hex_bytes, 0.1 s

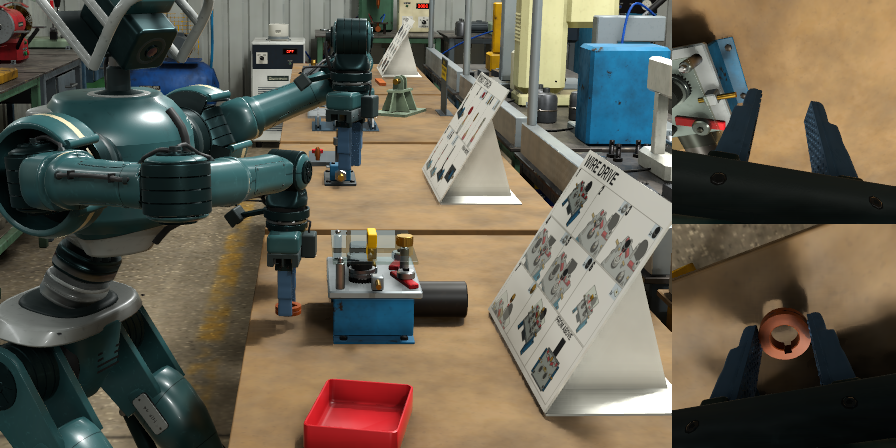R -72 520 1651, 0 100 0, 7 0 100, 38. L 26 337 1883, 0 100 0, 37 0 93, 37. Base. Camera 554, 0 23 97, 100 -1 0

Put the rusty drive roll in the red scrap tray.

7A972B74D7FF7FD85CFF1800800800800800800AB0800800800
